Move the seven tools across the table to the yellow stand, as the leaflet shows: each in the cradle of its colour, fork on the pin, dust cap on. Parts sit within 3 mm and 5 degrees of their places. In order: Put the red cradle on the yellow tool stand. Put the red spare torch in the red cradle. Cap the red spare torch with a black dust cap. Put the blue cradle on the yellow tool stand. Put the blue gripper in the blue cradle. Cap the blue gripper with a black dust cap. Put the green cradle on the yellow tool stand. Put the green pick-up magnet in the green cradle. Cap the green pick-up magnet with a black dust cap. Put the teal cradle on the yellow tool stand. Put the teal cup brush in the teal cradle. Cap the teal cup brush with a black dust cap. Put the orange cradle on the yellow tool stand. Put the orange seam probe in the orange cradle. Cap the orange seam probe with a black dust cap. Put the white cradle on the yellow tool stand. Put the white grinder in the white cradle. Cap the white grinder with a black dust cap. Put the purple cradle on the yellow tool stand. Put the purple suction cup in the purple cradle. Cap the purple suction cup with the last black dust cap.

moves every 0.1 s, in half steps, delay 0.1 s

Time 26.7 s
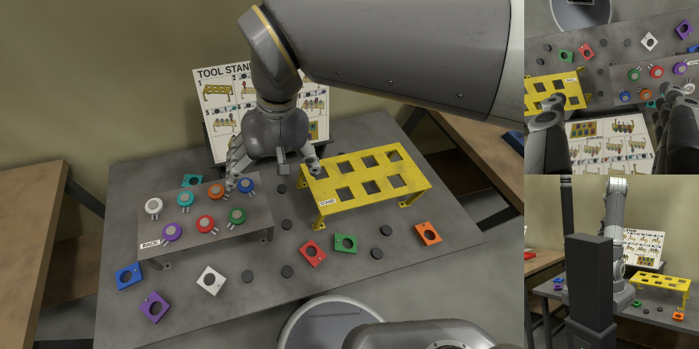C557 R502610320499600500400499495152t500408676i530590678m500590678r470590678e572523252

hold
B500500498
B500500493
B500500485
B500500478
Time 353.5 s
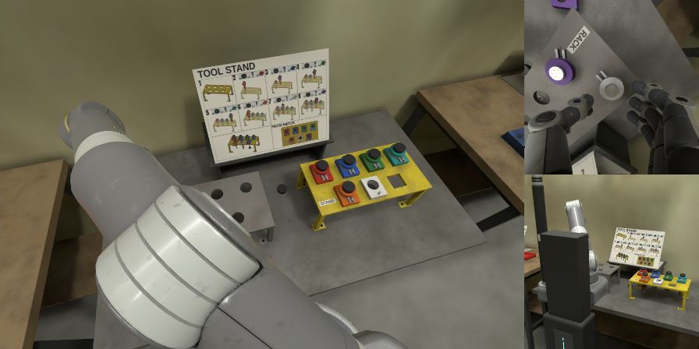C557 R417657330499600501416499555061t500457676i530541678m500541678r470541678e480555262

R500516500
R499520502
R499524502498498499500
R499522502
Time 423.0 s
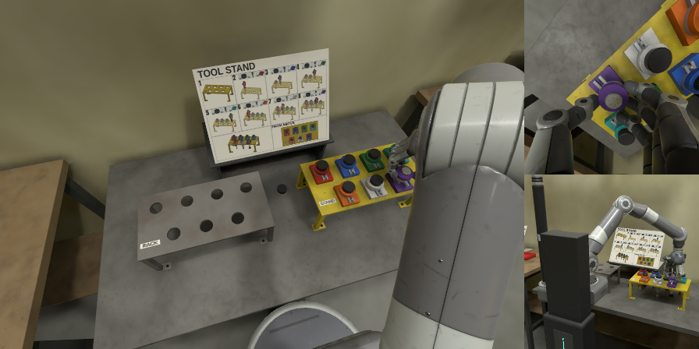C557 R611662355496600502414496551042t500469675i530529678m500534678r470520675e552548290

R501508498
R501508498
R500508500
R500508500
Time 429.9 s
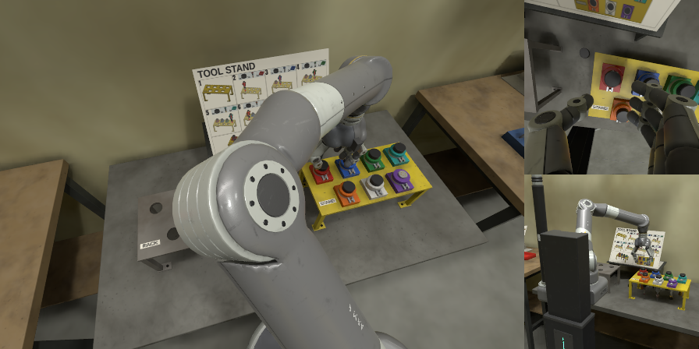C557 R547648356502600505594497533062t500456676i530542678m500542678r470541678e490556275

R466500498499534502500
R466502498499534502500
R468502499499532502500
R474500500499528502500
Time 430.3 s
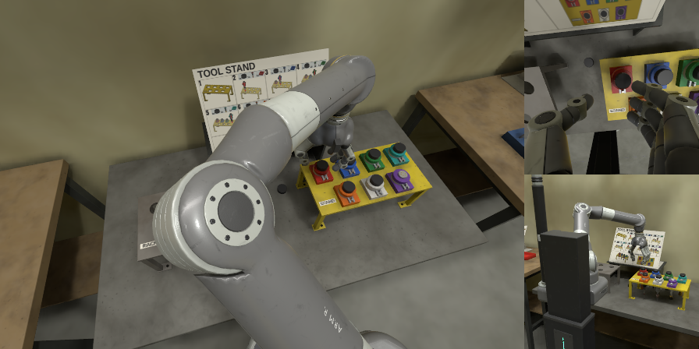C557 R539648356502600504600498506062t500456676i530542678m500542678r470541678e483561273

R481500498499520502500
R486500498500512500500
R492498499500506500500
hold
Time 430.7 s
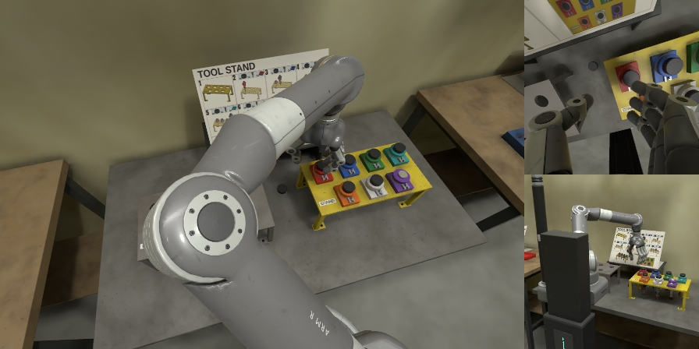C557 R534648356502600503600499490062t500456676i530542678m500542678r470541678e480564272

R502500501
hold
hold
hold
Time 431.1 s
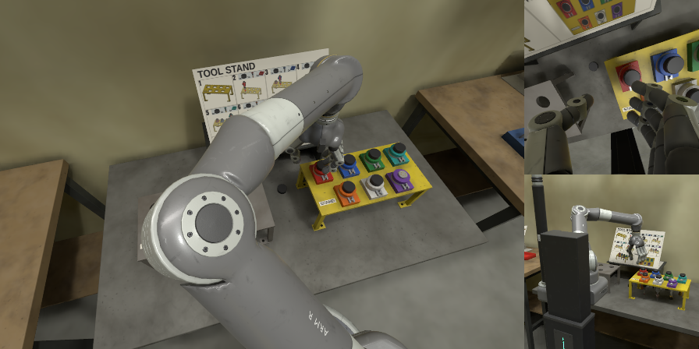C557 R534648356502600503599499489062t500456676i530542678m500542678r470541678e480565272

Rt500497501i500504501m500502501r500505501
Rt500485504i500519501m500514503r500520502
Rt500468504i500550497m500527503r500551497
Rt500457500i500569485m500540500r500569485
Rt500464497m500536497
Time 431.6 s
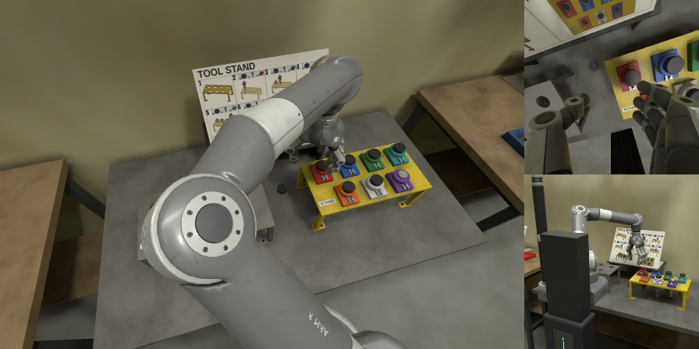C557 R534648356502600503599499489087t500444679i530561680m500554681r470561681e480564272

Rt500476496i500533484r500533484
Rt500490497i500517487r500518487
Rt500495498
Rt500498499i500505495
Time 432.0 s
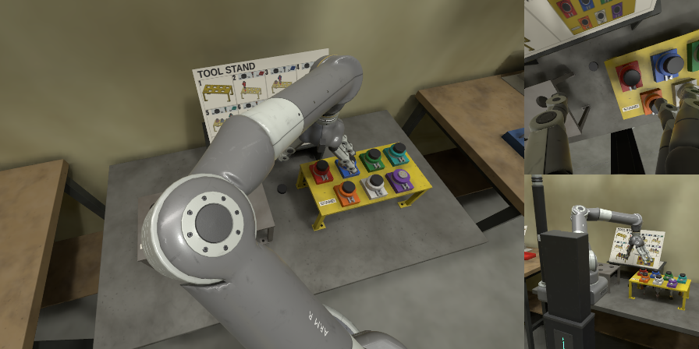C557 R534648356502600503599499489152t500409677i530620662m500589678r470619662e480564272

R497500501500504500500t500507499m500492500r500502498
R493500501501510498500t500511500m500488500
R488502502502516496500t500511500m500489500e479524498
R484502502502524496500t500509499m500490499
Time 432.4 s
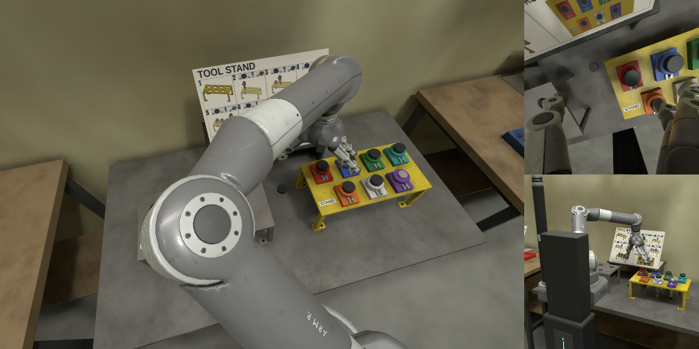C557 R533648356502600503599498485145t500414677i530619662m500582679r470624657e479565271

R483502504502528496500t500508499m500489499
R486504503502528496500t500507499m500489499
R486504503502528496500t500507500m500488500
R483504504502528494500t500507500m500487500
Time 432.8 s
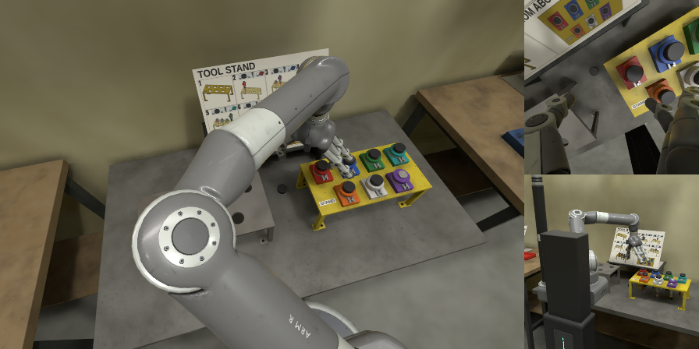C557 R530648357506600504594495465121t500424676i530619662m500569678r470625657e473572271

R483504504502528494500t500507500m500487501
R482504501503528497500t500508500m500487500
R482504501504528495500t500509500m500488500
R485504500504528495500t500509500m500488500
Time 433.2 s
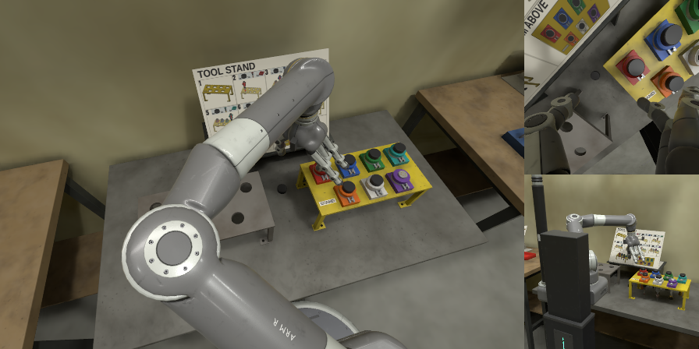C557 R526649358511599504583493445099t500432676i530619662m500554678r470625657e469579269

R485506500503528497500t500510500m500488500
R486508503503528497500t500510500m500488500e484540497
R486510503504526495500t500510500m500495500
R486510503504526495500t500510500m500495500
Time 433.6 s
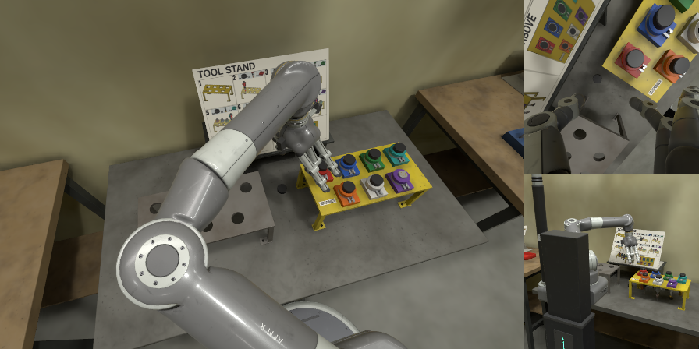C557 R523650357514599504571493430078t500440676i530619662m500542678r470625657e465587268

R488510502506528496500t500511500m500496500
R488512502506528496500t500511500
R488514502505528498500t500512500m500498500
R490514502505528498500t500502499m500497499
